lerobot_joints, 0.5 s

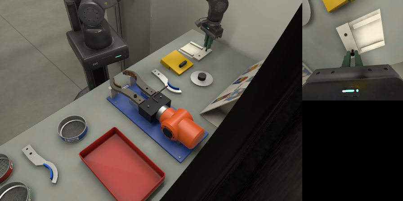R joints -62 52 73 0 55 -26, 389 475 51, 0 0 -100, -100 3 0, 12. Torso joints 436. Base. Camera 1059 -277 723, -55 34 -76, 51 86 2
{"j1.pos": -61.8, "j2.pos": 51.7, "j3.pos": 73.2, "j4.pos": -0.1, "j5.pos": 55.2, "j6.pos": -26.2, "grip.pos": 11, "t1.pos": 436.4, "forward.pos": 0.0, "left.pos": 0.0, "turn_left.pos": 0.0}

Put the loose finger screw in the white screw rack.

{"j1.pos": -61.8, "j2.pos": 52.5, "j3.pos": 73.4, "j4.pos": -0.1, "j5.pos": 54.2, "j6.pos": -26.2, "grip.pos": 8, "t1.pos": 436.5, "forward.pos": 0.0, "left.pos": 0.0, "turn_left.pos": 0.0}
